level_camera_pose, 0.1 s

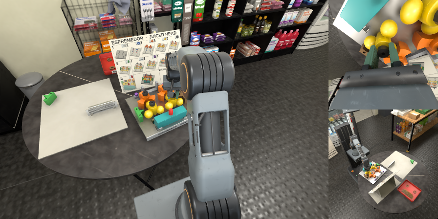R 43 550 583, 0 100 0, -100 0 -1, 28. Base. Head -20 49. Camera 665, 0 75 66, 100 0 0
R511637396500600500400500499028 B500500500 E500500

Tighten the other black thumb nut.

R511638396500600500409500542000
